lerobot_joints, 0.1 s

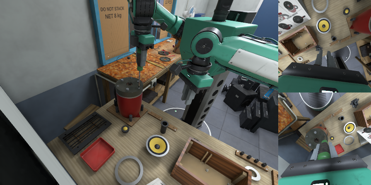R joints 119 9 -104 82 119 -85 68, 575 50 366, 1 0 -100, -3 100 0, 29. L joints 99 59 -84 116 -80 100 -134, 502 284 298, 0 0 -100, -22 -98 0, 15. Torso joints 605. Base. Camera 837 516 602, -39 -69 -61, -88 46 4
{"right_j1.pos": 119.2, "right_j2.pos": 8.6, "right_j3.pos": -104.2, "right_j4.pos": 82.5, "right_j5.pos": 119.3, "right_j6.pos": -85.2, "right_j7.pos": 67.6, "right_grip.pos": 26, "left_j1.pos": 98.8, "left_j2.pos": 58.9, "left_j3.pos": -84.3, "left_j4.pos": 116.4, "left_j5.pos": -80.1, "left_j6.pos": 99.7, "left_j7.pos": -134.2, "left_grip.pos": 14, "t1.pos": 605.4, "forward.pos": 0.0, "left.pos": 0.0, "turn_left.pos": 0.0}

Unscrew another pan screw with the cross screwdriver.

{"right_j1.pos": 116.2, "right_j2.pos": 9.3, "right_j3.pos": -100.9, "right_j4.pos": 82.2, "right_j5.pos": 116.3, "right_j6.pos": -87.8, "right_j7.pos": 42.0, "right_grip.pos": 0, "left_j1.pos": 98.7, "left_j2.pos": 58.9, "left_j3.pos": -84.3, "left_j4.pos": 116.3, "left_j5.pos": -80.1, "left_j6.pos": 99.7, "left_j7.pos": -134.3, "left_grip.pos": 14, "t1.pos": 605.6, "forward.pos": 0.1, "left.pos": -0.1, "turn_left.pos": 0.0}
